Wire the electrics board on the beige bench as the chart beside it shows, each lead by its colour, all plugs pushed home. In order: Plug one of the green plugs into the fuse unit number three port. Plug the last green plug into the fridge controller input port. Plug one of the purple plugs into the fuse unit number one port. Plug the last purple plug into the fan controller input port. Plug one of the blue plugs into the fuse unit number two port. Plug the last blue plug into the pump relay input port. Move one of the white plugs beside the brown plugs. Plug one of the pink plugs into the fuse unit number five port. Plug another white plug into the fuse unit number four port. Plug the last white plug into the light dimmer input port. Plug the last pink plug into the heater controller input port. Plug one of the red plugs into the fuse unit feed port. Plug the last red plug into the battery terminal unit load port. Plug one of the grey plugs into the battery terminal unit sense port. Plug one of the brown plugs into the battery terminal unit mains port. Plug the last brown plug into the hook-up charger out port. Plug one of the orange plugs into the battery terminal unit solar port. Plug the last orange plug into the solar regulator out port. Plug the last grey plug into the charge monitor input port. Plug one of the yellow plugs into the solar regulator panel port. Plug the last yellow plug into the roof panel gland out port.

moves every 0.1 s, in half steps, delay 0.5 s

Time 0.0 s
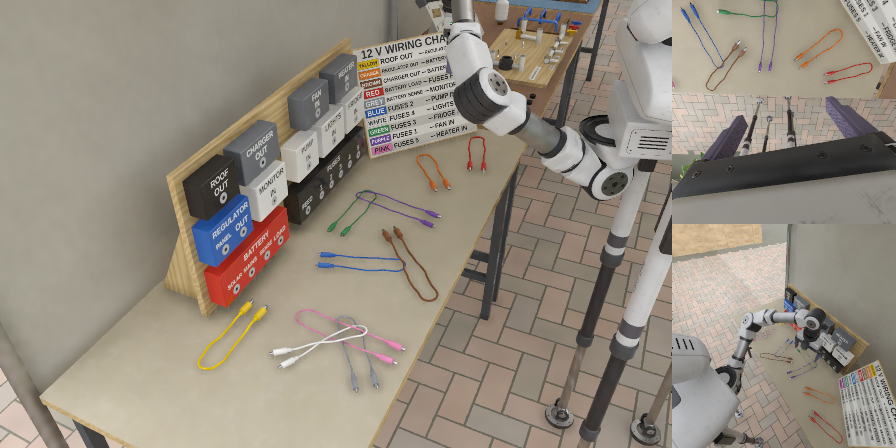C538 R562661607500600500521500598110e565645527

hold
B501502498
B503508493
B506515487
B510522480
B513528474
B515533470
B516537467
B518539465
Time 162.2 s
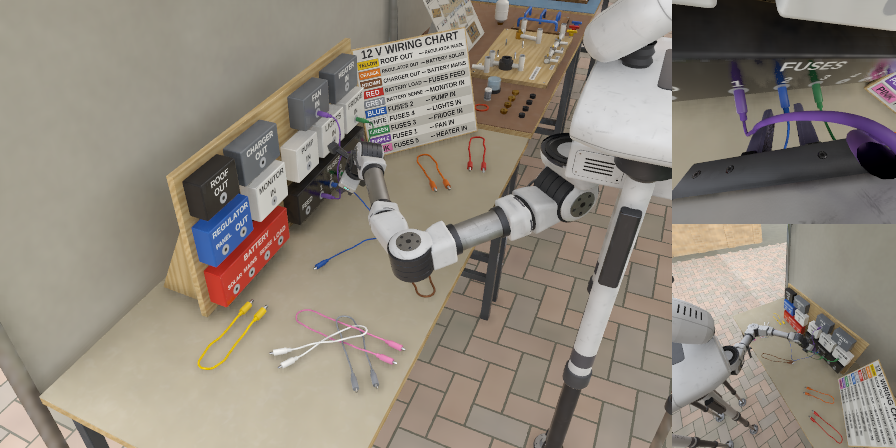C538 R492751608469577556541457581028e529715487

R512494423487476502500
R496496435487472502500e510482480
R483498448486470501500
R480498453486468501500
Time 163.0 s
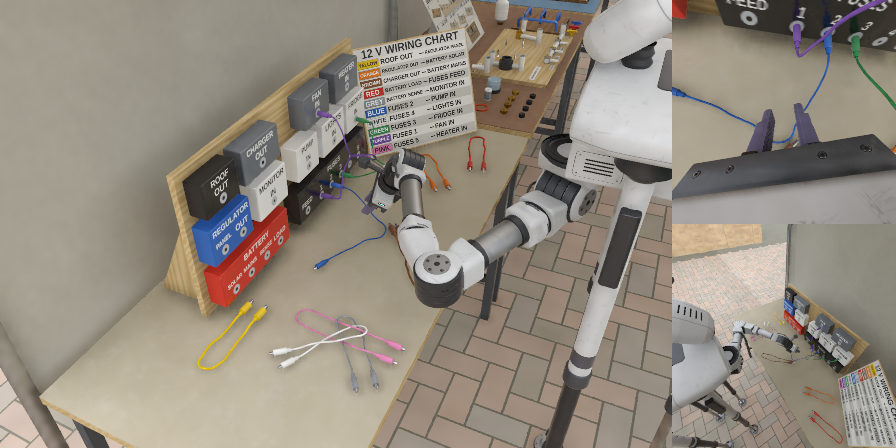C538 R506748577456581539523469592028e539711465

R480496453488468497500
R481498454488468497500
R476502455488468497500
R463510460489468496500
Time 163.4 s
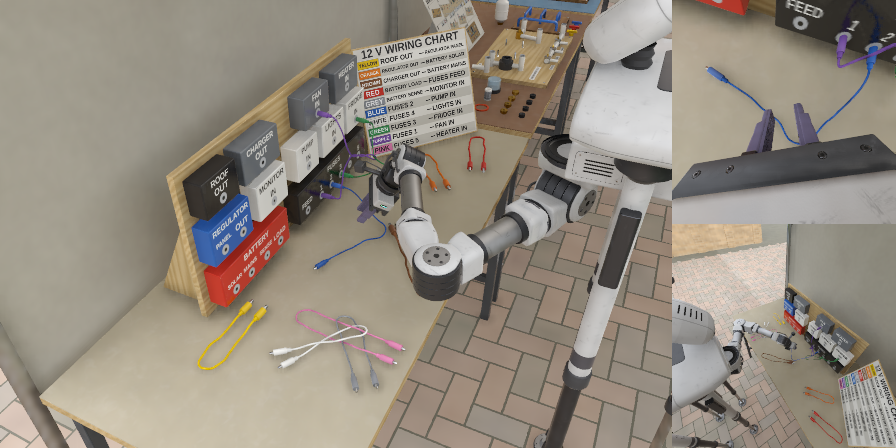C538 R502748567449584519500478598028e538706466

R452520463492468496500
R448528464492468496500
R446532465493468498500
R445532466493466498500e487486522
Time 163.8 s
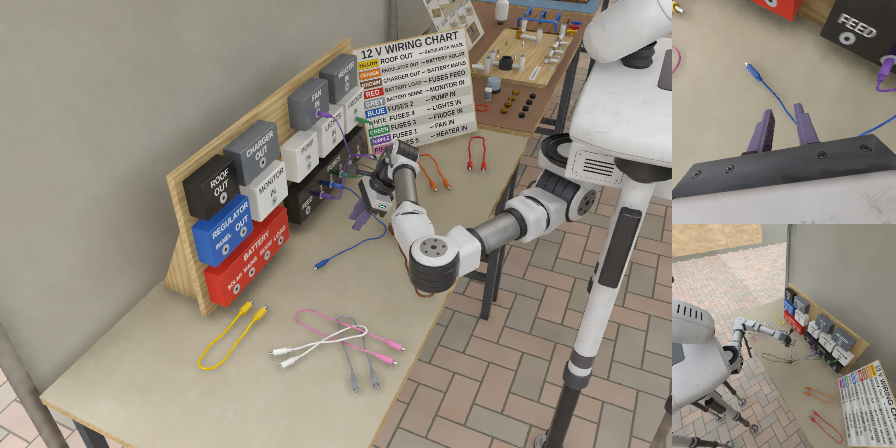C538 R497747556449586497475489596028e536702468

R449528468495470496500
R460520473496476498500
R474518482497484500500
hold
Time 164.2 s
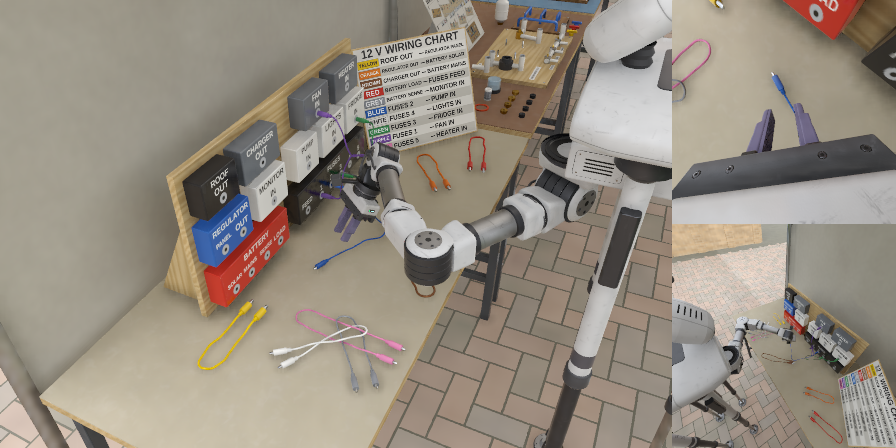C538 R488751549454587481455495589028e534701471

hold
R500498500500500500500
hold
hold
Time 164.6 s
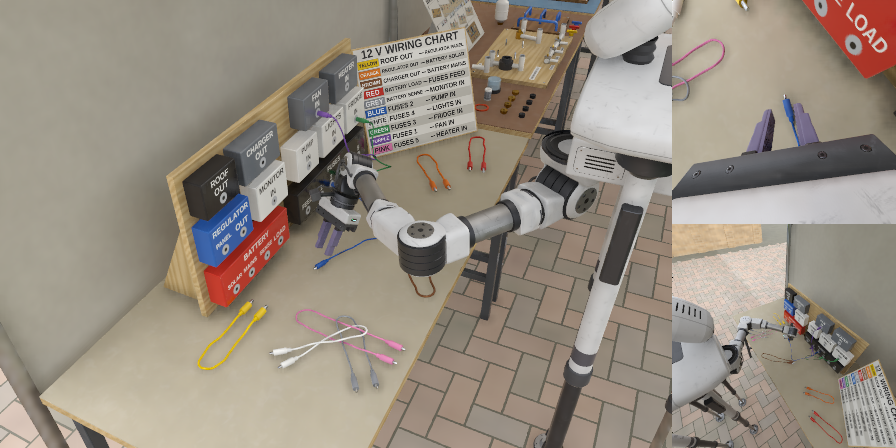C538 R477757542462587468436500577028e531700476

R501502502
R501506502
R500510503
R498510501500498500500
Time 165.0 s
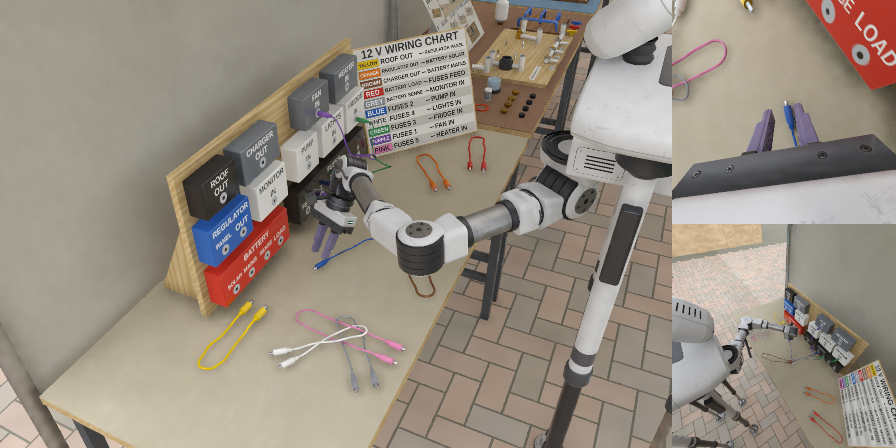C538 R476758541463587466434500575028e531701477

R501510502
R501510502
R500510503502498499500
R498512501
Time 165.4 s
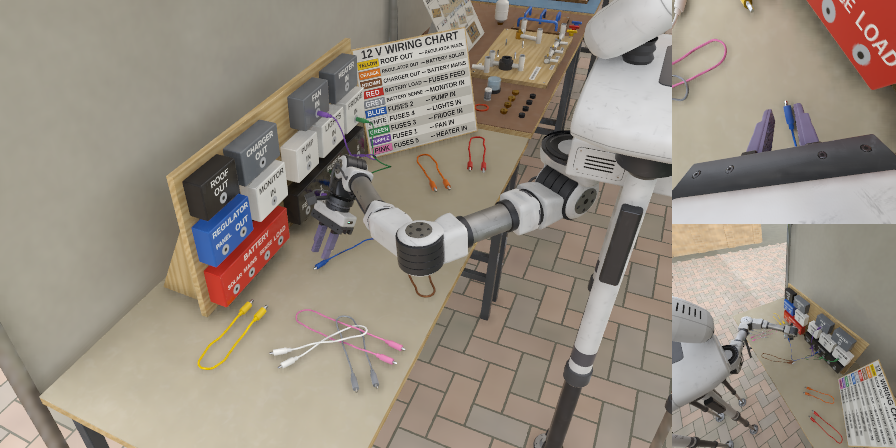C538 R476758541463587466434500575028e531701477

R498512501500498500500
R498510501
R500510500
R499510498
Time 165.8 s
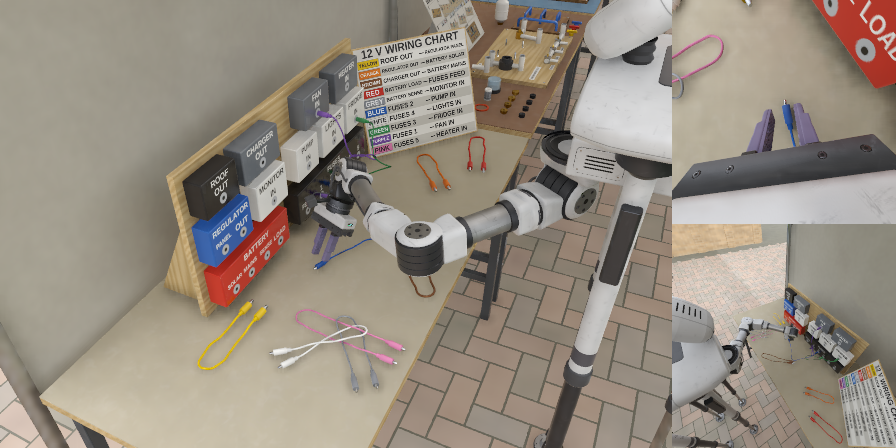C538 R476760542463587466433500574028e531702478

R499510498
R500510500
R501510502
R501510502
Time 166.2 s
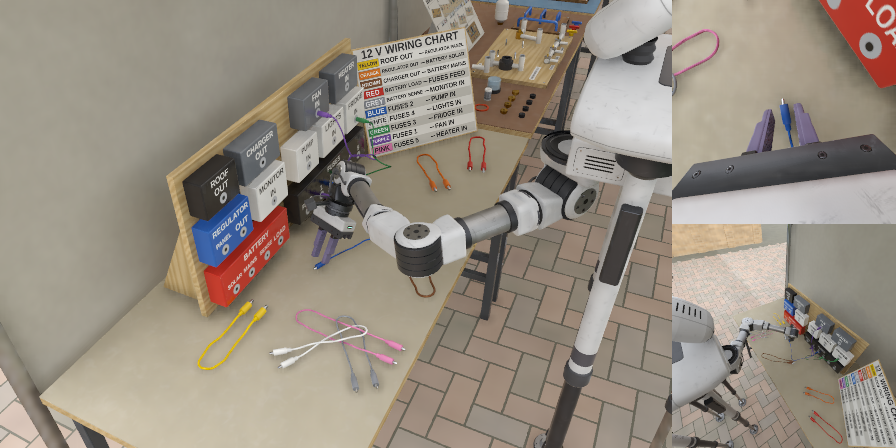C538 R475763542464587466432500573028e530703479

R500508500
R500506500
hold
R502502499
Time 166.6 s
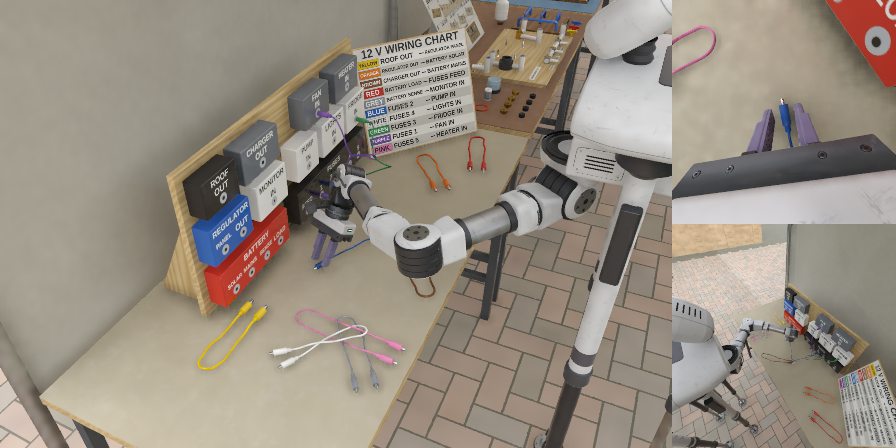C538 R475765542464587466432500573028e530704479

R502502499
hold
R501502502
hold
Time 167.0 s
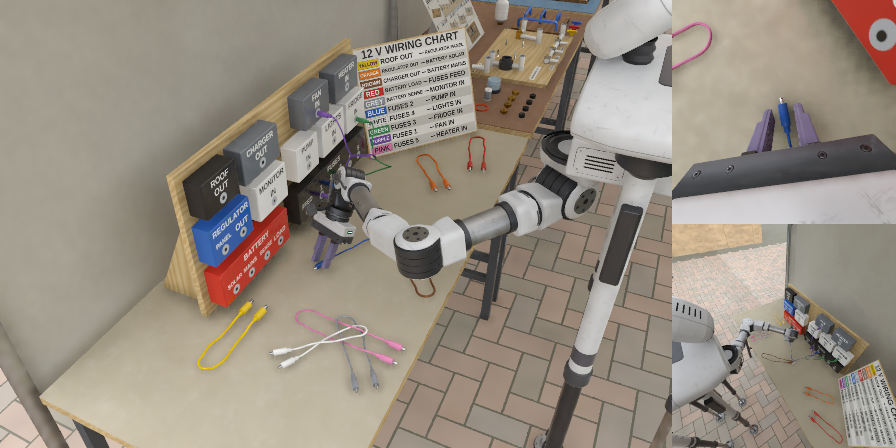C538 R475767542464587466432500573028e530705479

R500502500
hold
R499502498
R500504500
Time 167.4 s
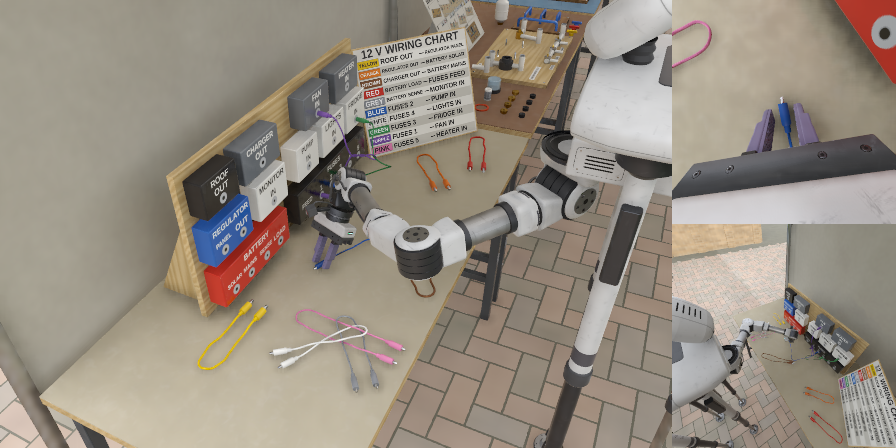C538 R476767542464587466432500573028e531705479

R498504501
R500500500
hold
hold
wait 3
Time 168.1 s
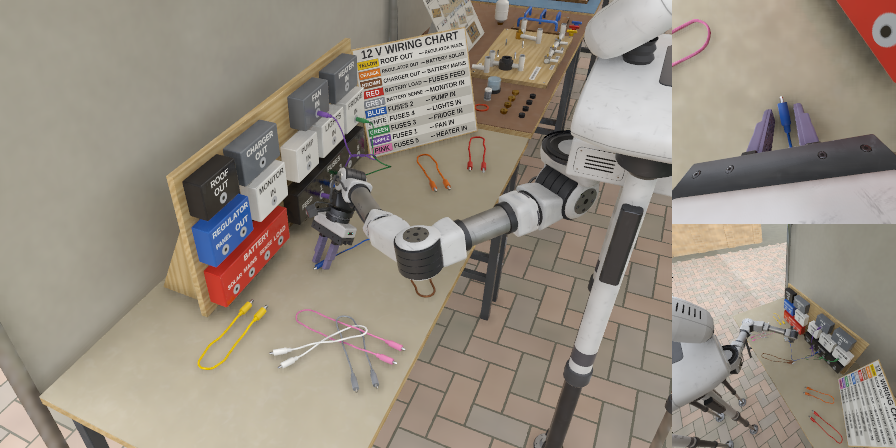C538 R476768542464587466432500573028e530705479

R498500501500500500472
hold
hold
hold
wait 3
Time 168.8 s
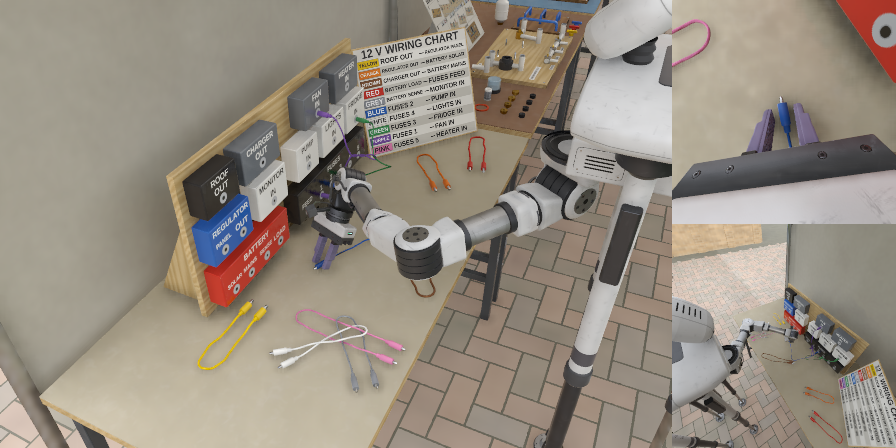C538 R476768542464587466432500573028e530705479

hold
R504488502500502500500e500502497
R506472505500506500500
R510456513500510500500
R512444519501514502500
R516448521501520502500
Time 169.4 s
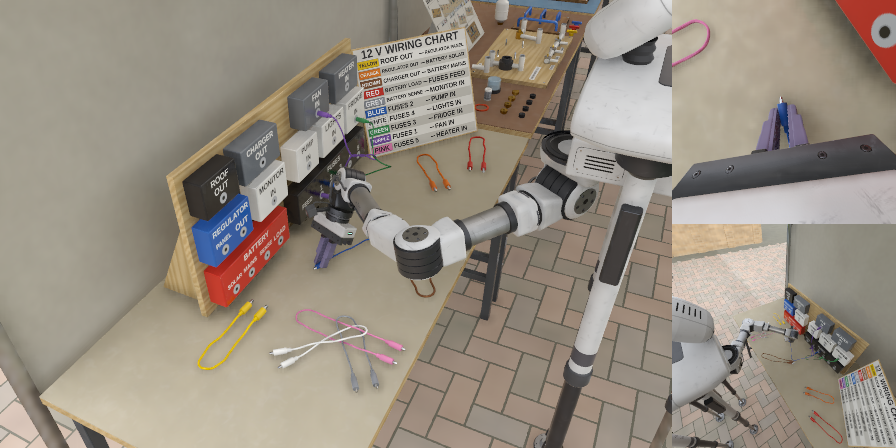C538 R476768542464587466432500573012e530705479

R514454522503526500500
R514462525504530502500
R514464525505530504500
R514466525504528502500e508492484
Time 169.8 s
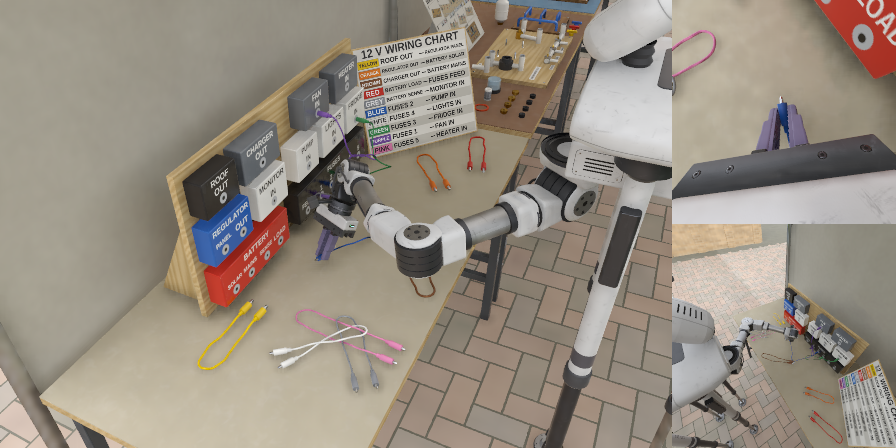C538 R477761544462587468436500577012e530703478

R514466525504528502500
R514468525506530501500
R514468525506530501500
R514466525504530502500
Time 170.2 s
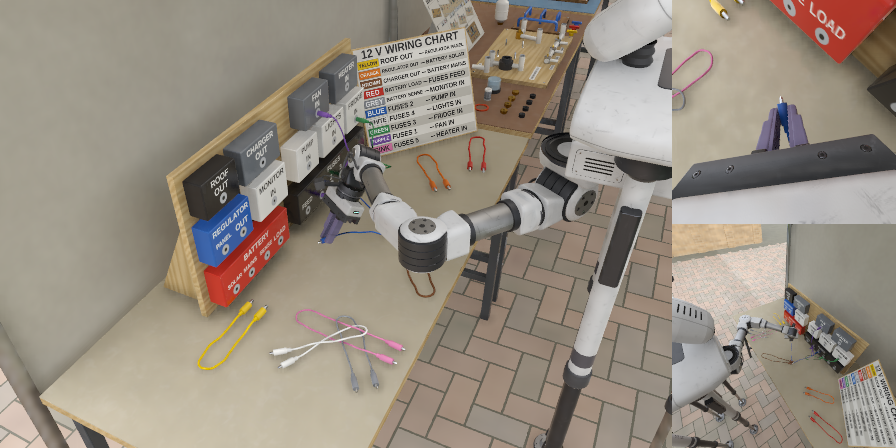C538 R480751549455587479453497588012e532697475

R515466526504530502500
R515466526504528499500
R512466526504528499500
R510468527506530501500
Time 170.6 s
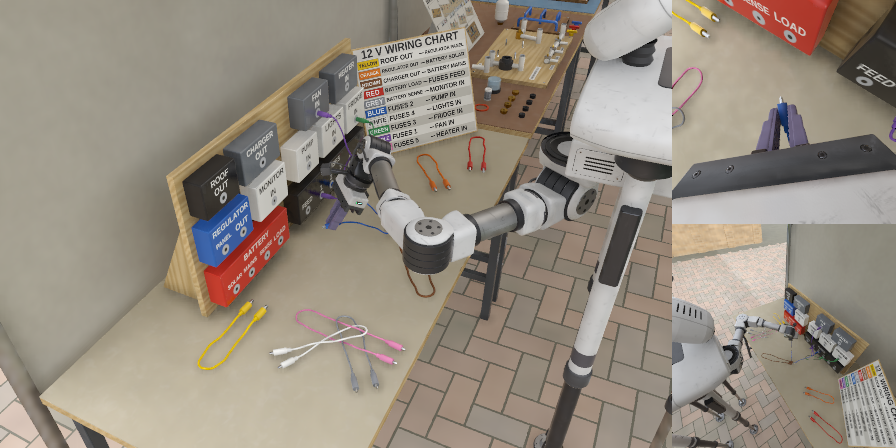C538 R483744554451587492473493596012e534695472

R508470531506530501500e504506495
R502472539504530499500
R493472548504530499500
R490474550504530499500
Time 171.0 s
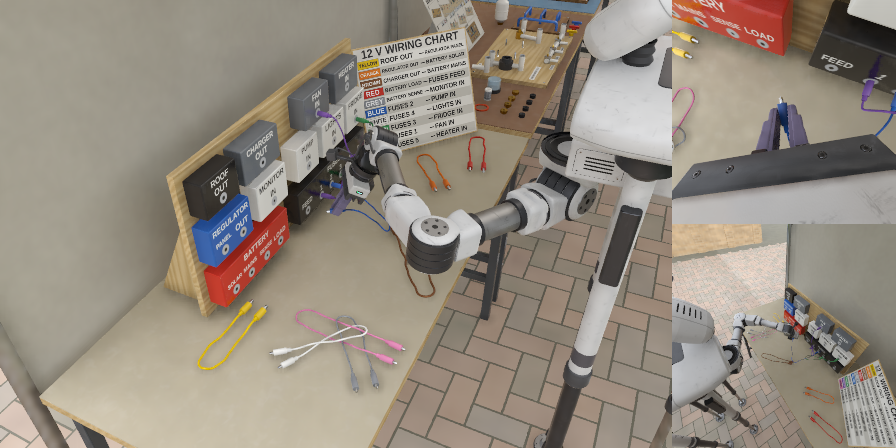C538 R487736560450586506494490599012e535692469

R490476550504530499500
R490474550504530499500
R488474547504528499500
R472482543503520498500
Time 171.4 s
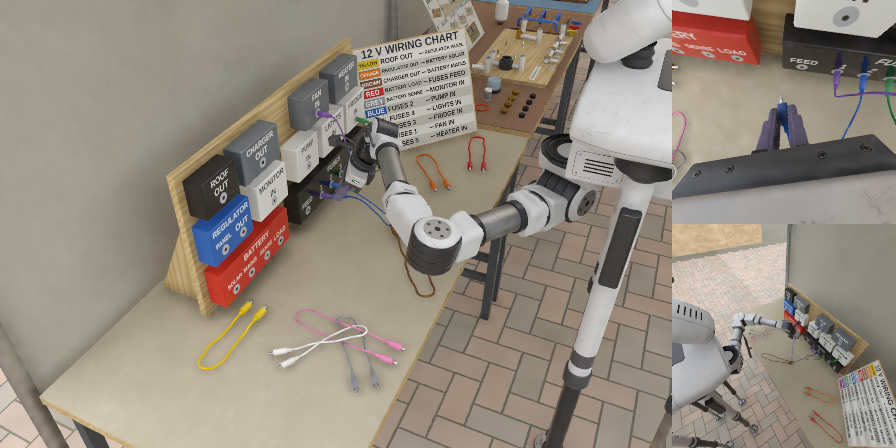C538 R488730567453586520517487598012e536692468

R460490537502510499500
R459494528
R469498518
R483498510
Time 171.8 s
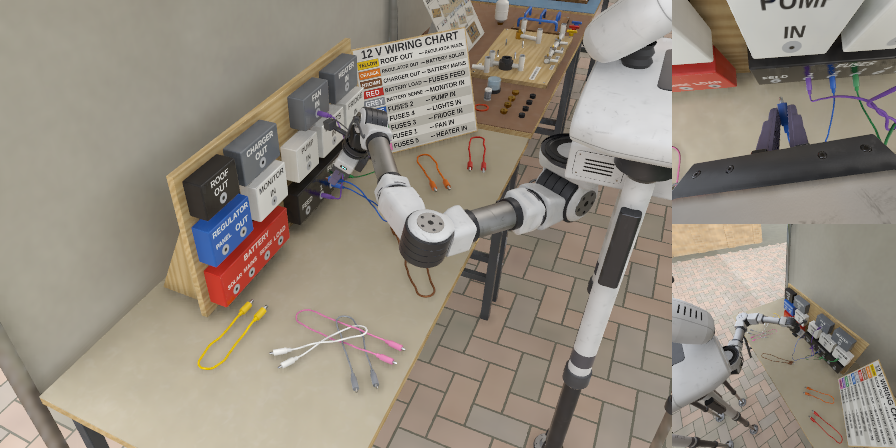C538 R486724578459586532538484591012e533692473

hold
R500500500
hold
hold
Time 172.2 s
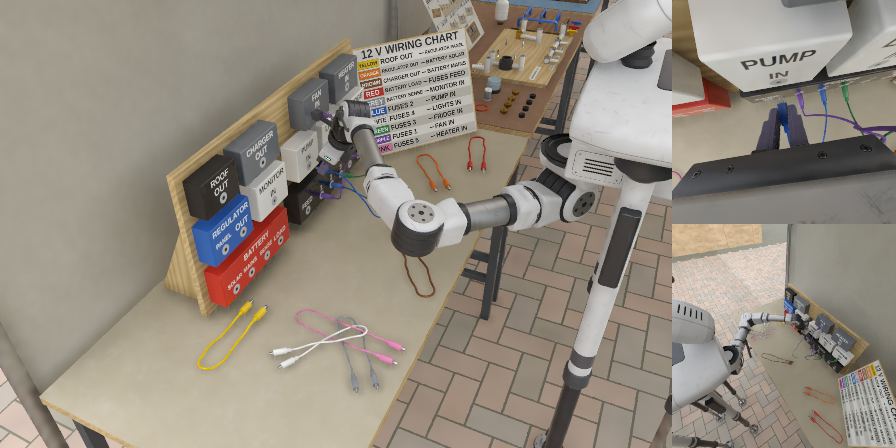C538 R478722586463586536544483588012e529691481

R498500501
R497500502
R496500501
R496500501
R497502502
R497502502
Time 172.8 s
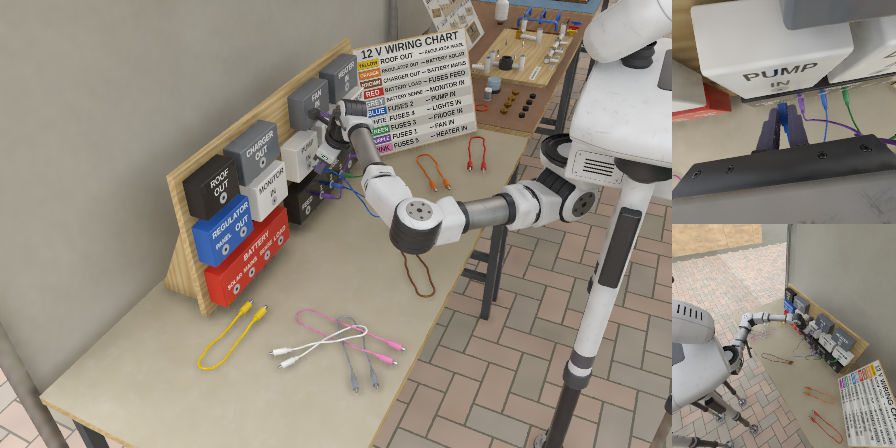C538 R477722586462585536544483588012e529691482

hold
R498500501
R498500501
R497500502
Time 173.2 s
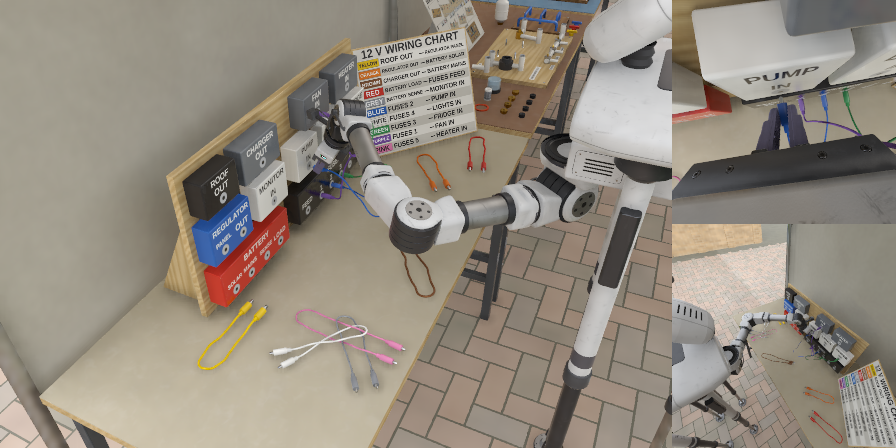C538 R476722587462585536544483588012e528691483

hold
R498500501
hold
R498500501
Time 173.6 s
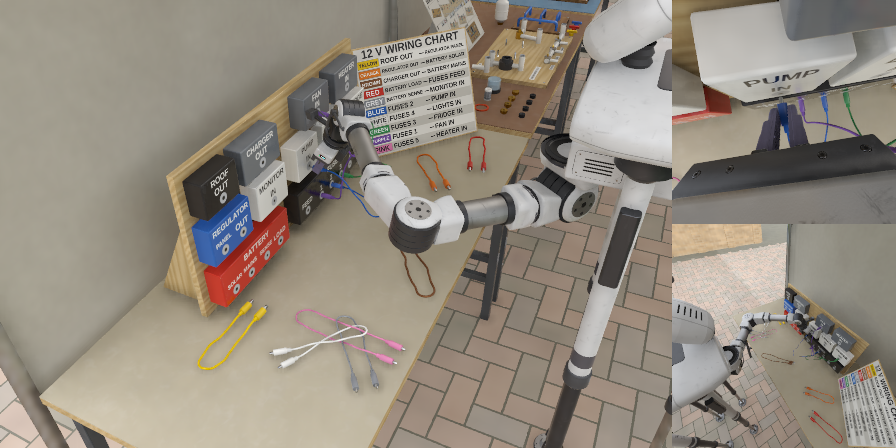C538 R475722587462585536544483588012e528691483

R496500501
hold
hold
R497500500
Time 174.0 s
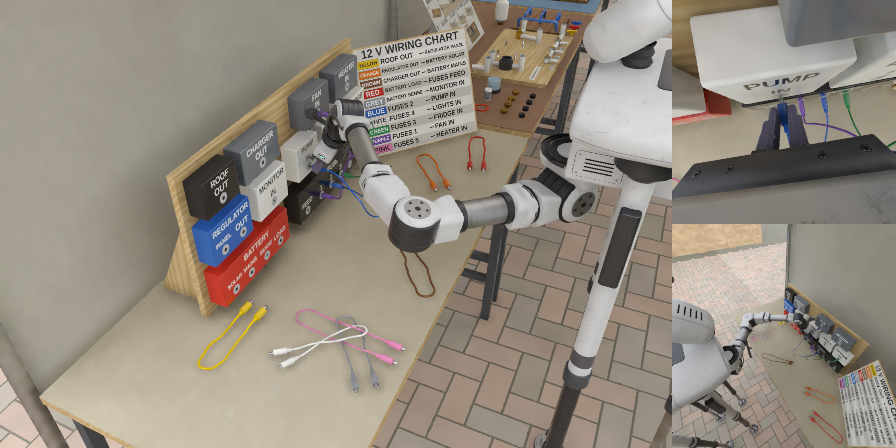C538 R475722588462585536544483588012e528691484

R496500501
R496500501500500500500
hold
R500500500
hold
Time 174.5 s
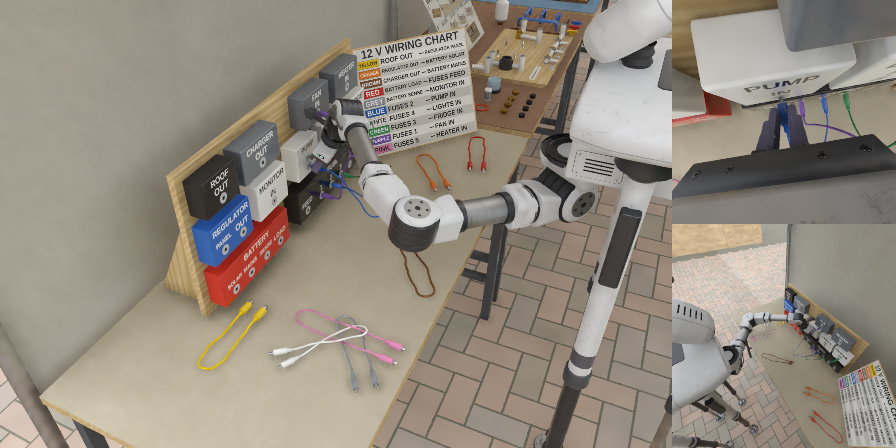C538 R474722588462585536544483588012e528691484

hold
hold
hold
hold
R497500500
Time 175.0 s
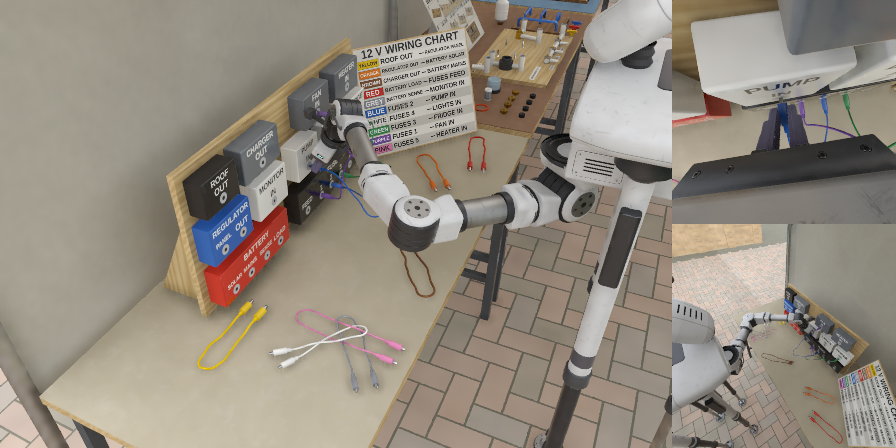C538 R474722588462585536544483588012e528691484

R494500502
R490500503
R488500504
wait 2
R490502503
R488502504
hold
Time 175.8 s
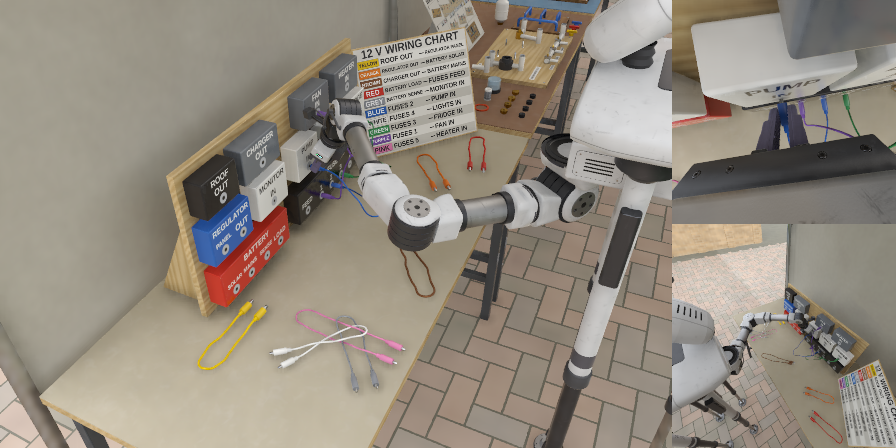C538 R474722588463586536544482588012e528691485

hold
R491500504
hold
R490502503
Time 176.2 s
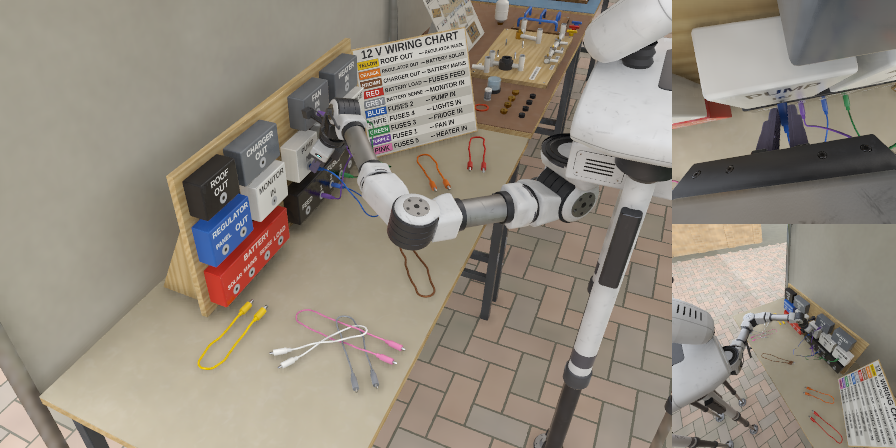C538 R473722588463586536545483588012e527691485

R490502503
hold
R488502504
hold
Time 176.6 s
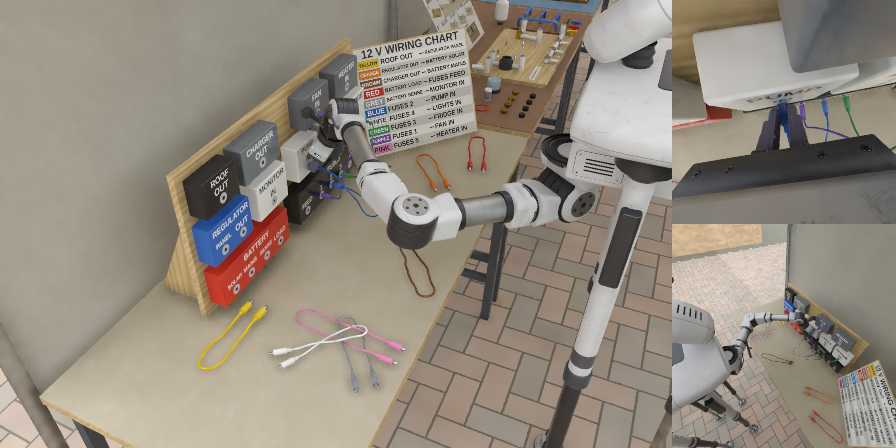C538 R472722589463586535544483588012e527691486

hold
R486502505
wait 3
R488502504
R494502502
R497502500
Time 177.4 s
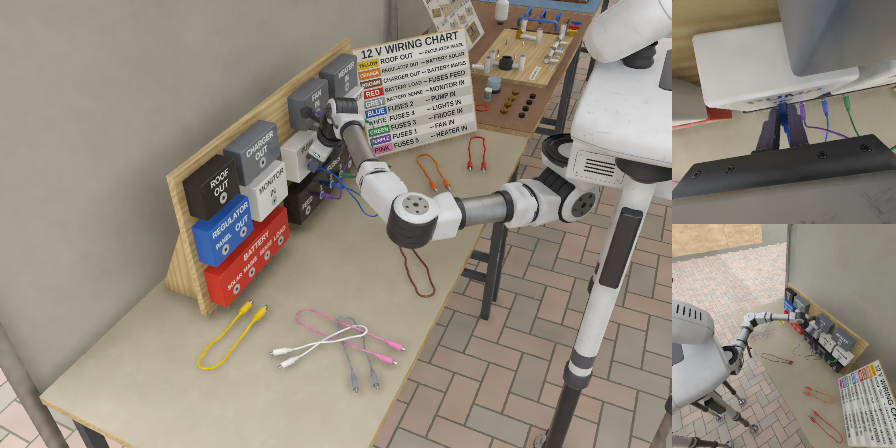C538 R472722589464586535544483588012e527691487

R502502499
R505502496
R506502495
hold
R505500496
R503500498
hold
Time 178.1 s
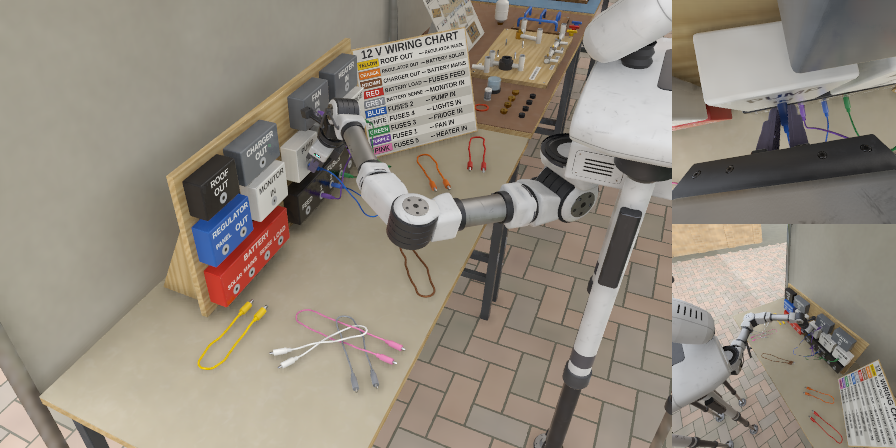C538 R472722589463585536544483588012e527691486

hold
hold
R503500498
hold
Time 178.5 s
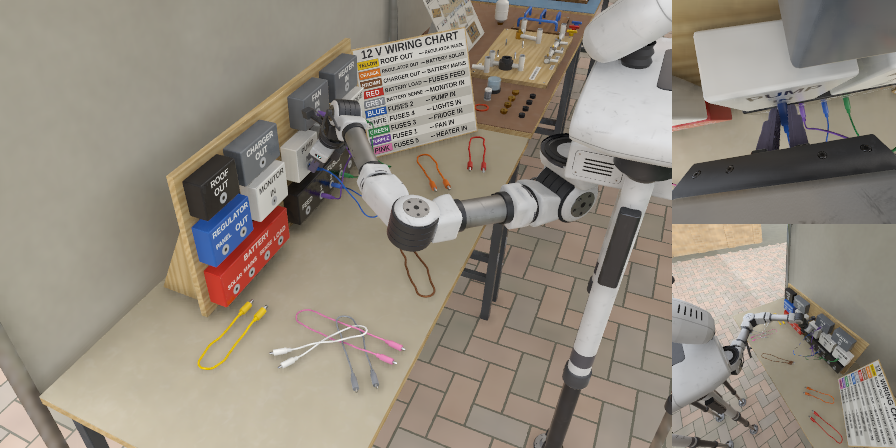C538 R473722589462585537545482588012e528691485

R502500499
hold
hold
R502500499500500500516
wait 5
R505496496
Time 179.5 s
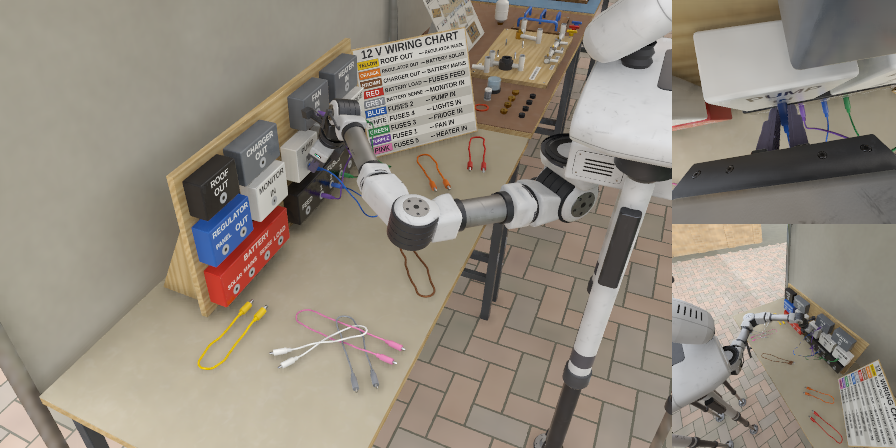C538 R473722589462585536545482588012e527691485

R513484490
R525472476
R534466455497498500500
R540470437496496501500
R542480426496494501500
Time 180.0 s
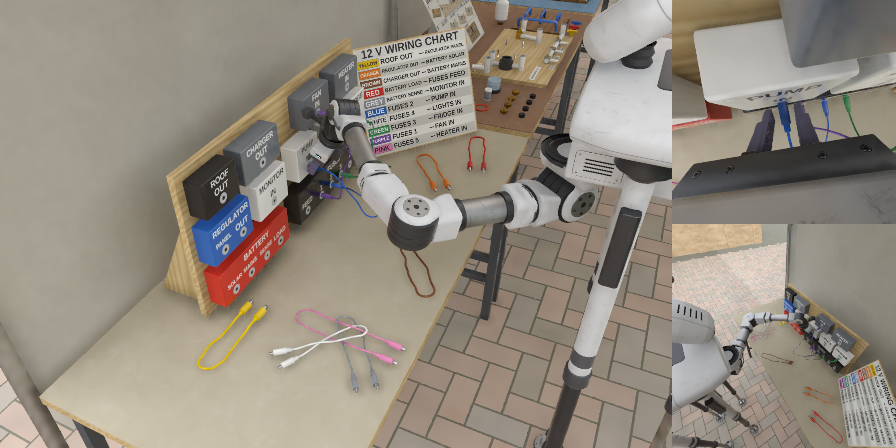C538 R473722589462585536544482588028e528691485

R537492420494490502500
R524504415493488500500
R511510412492486499500
R505512409493486498500e541508444
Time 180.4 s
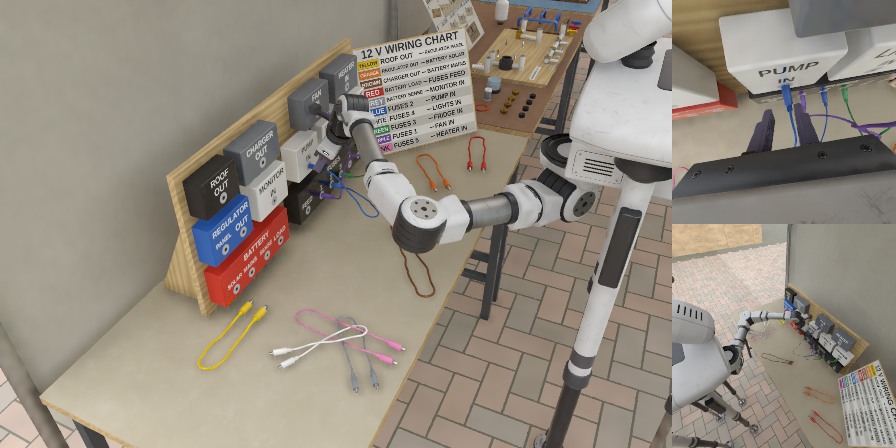C538 R479716581462586535544484588028e530688480

R501512407493486498500
R499514406493484498500
R499512406492484499500
R499510406492484499500
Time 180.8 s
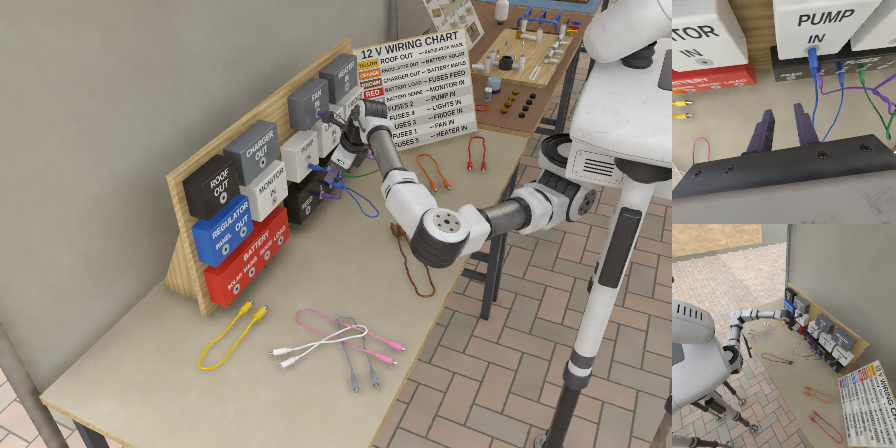C538 R485715564458586528537488592028e538686466

R498510407493484498500
R498512407492484496500
R499512408492484496500e542506469
R500516410493484498500
